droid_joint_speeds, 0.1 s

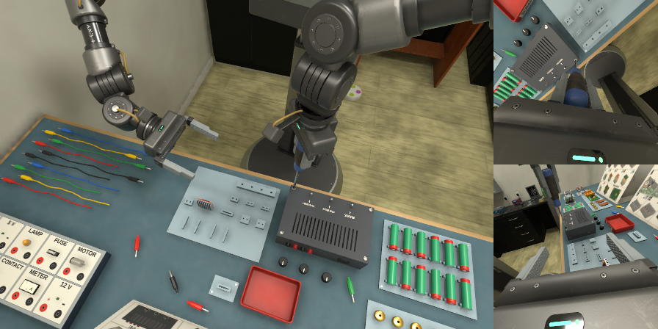R joints 81 39 -123 91 12 40 -113, 513 -85 165, -11 96 -26, 99 11 0, 110. L joints 117 15 -121 121 -57 11 -32, 437 129 218, 0 0 -100, -69 -73 0, 29. Torso joints 780. Base. Camera 777 200 719, -45 -28 -85, -50 87 -2

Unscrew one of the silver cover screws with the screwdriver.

[0.00, 0.00, 0.00, 0.00, 0.00, 0.00, 0.00, 0.00, -0.08, 0.01, 0.14, -0.01, -0.17, -0.01, 1.86, 1.00, -0.001, 0.000, 0.000, 0.00]
